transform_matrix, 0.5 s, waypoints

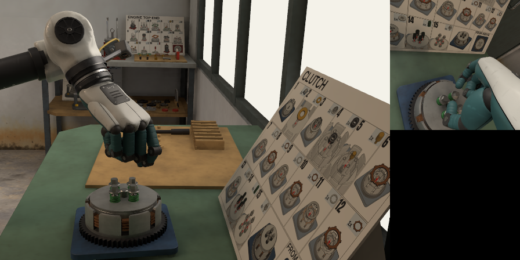R 476 -592 913, 6 2 -100, 47 -88 0, 13, tips 18 27 107, 17 67 108, 7 44 74, -10 40 65, -22 40 58. Base. Camera 248 -1247 1175, 44 85 -28, 89 -45 4
matrix: 0.879 0.473 0.057 0.476 0.472 -0.881 0.025 -0.592 0.062 0.005 -0.998 0.913; gripper: 0.013; thumb: 0.018 0.027 0.107; index: 0.017 0.067 0.108; middle: 0.007 0.044 0.074; ring: -0.010 0.040 0.065; little: -0.022 0.040 0.058
base: 0.000 0.000 0.000

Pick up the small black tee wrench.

matrix: 0.879 0.473 0.056 0.477 0.473 -0.881 0.027 -0.592 0.062 0.003 -0.998 0.929; thumb: 0.018 0.026 0.109; index: 0.017 0.069 0.111; ring: -0.010 0.041 0.066; little: -0.021 0.039 0.060
